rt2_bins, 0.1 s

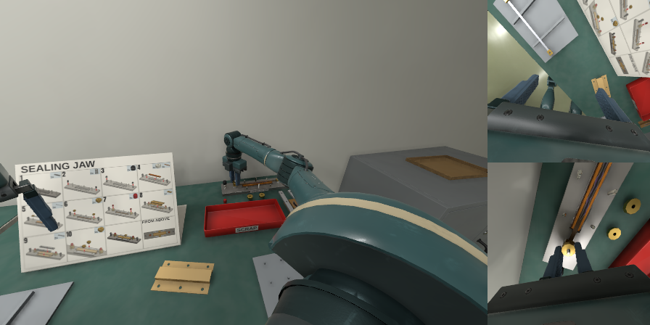R 516 -542 880, -1 -1 -100, -100 8 1, 24. L 478 44 1088, 0 0 -100, 0 -100 0, 110. Base. Head -51 28. Camera 86 -71 1314, 55 -69 -47, -78 -63 0

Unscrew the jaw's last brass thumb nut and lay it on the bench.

0 128 128 128 128 128 172 212 128 128 128 128 128 128 0 128 128 128 128 128
